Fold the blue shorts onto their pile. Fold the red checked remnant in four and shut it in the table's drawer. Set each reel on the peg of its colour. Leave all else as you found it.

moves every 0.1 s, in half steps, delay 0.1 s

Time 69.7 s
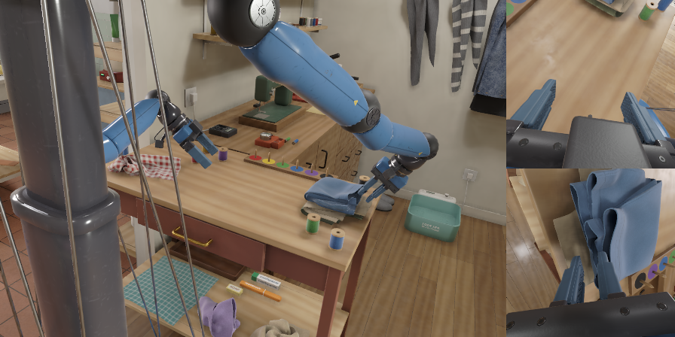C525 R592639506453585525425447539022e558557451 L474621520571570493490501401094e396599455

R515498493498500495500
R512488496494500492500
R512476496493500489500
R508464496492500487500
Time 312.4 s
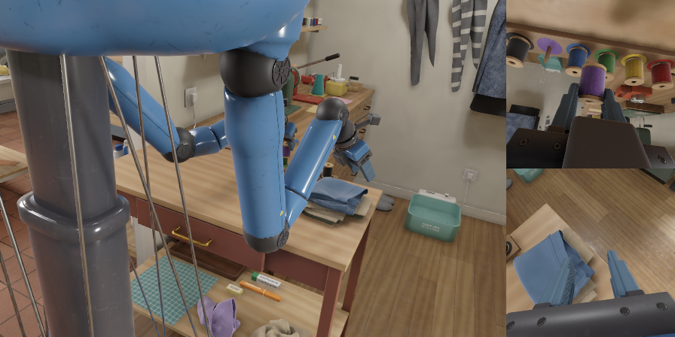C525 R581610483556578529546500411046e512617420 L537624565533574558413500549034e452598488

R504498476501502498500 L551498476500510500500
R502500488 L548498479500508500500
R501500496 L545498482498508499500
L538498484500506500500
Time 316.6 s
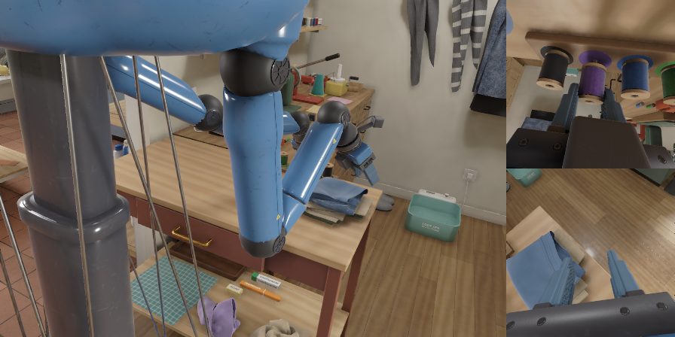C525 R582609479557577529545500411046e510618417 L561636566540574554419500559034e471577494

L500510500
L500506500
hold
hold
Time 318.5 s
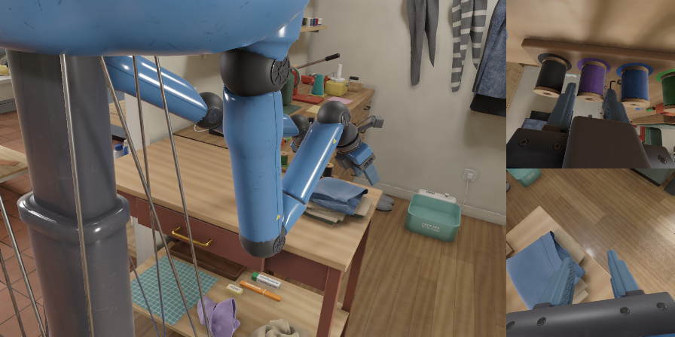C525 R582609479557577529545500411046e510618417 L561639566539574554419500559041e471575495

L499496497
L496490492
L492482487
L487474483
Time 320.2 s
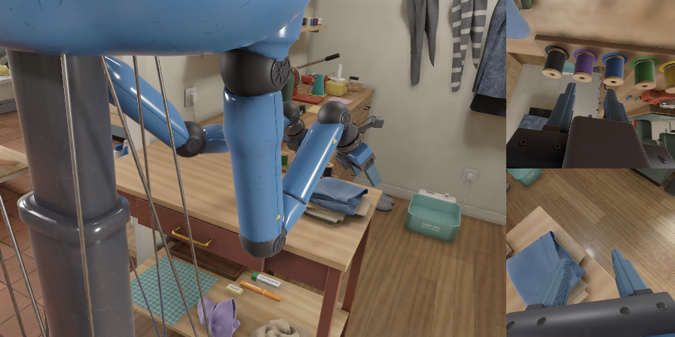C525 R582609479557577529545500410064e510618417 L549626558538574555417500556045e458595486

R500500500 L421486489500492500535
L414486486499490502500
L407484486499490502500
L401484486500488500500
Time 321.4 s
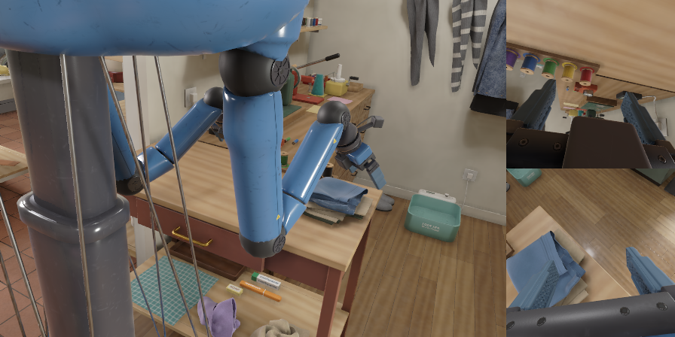C525 R582610479557577529545500411094e510618417 L488616549525574563407500536094e422616470

L424488488499490502500
L433488491500492500500
L441490492500494500500
L453492494499494502500
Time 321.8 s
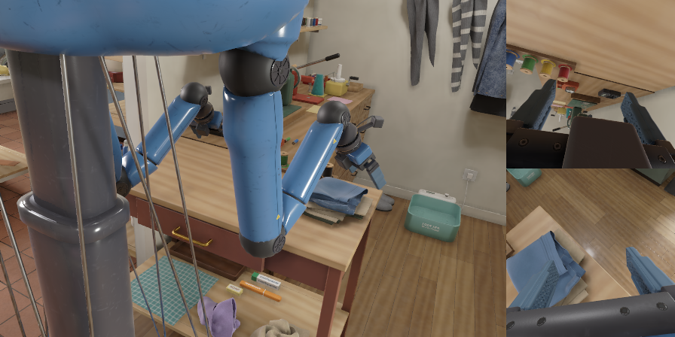C525 R582609479557577529545500411094e510618417 L471613546521574564405501530094e414618465

L468494495
L484498498500498500500
hold
hold
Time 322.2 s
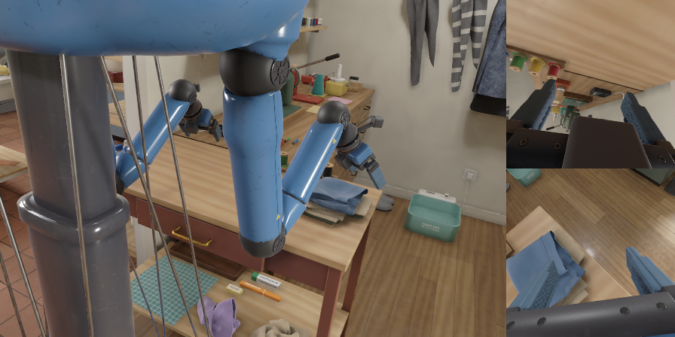C525 R582609479557577529545500411094e510618417 L464612545519574564404500527094e411619462

hold
hold
hold
hold
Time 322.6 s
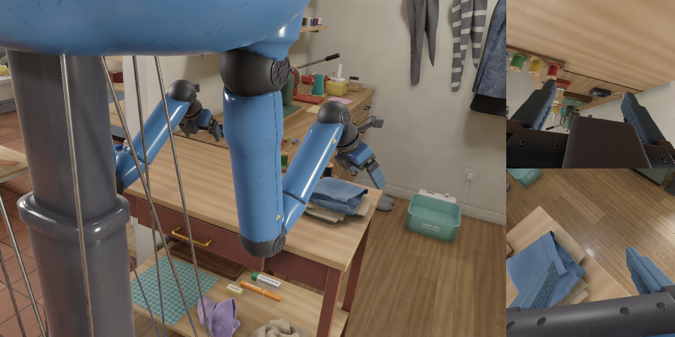C525 R582610479557577529545500411094e510618417 L464612545518574564404500527094e411619462

hold
hold
hold
hold
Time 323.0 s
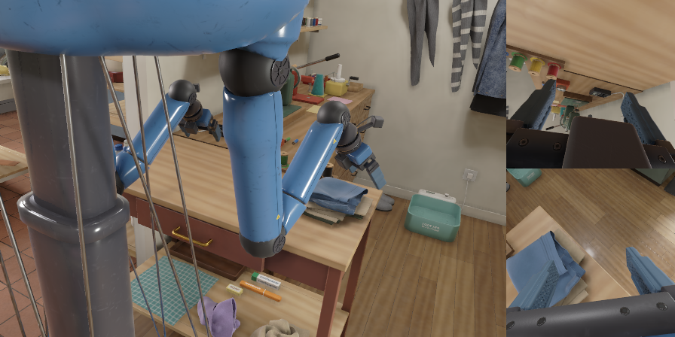C525 R582609479557577529545500411094e510618417 L464612545518574564404500527094e411619462

done
